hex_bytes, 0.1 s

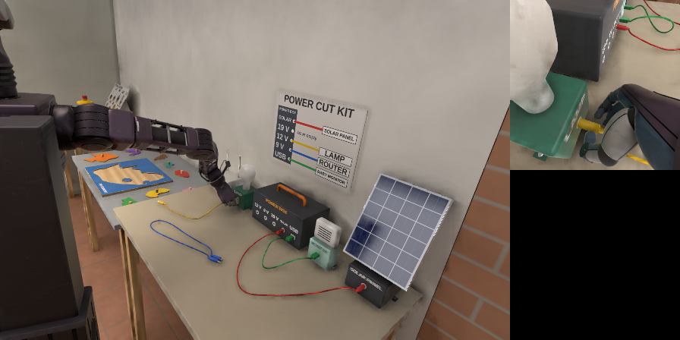R -43 607 1123, 29 80 52, 56 31 -77, 11, tips 14 23 91, 15 55 92, 6 37 60, -9 35 53, -18 33 48. Base. Camera 639, 3 37 93, 100 -8 0

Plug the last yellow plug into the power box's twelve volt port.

800800800800800800E088008008008008008008008008008008008007FD7FF815800800800
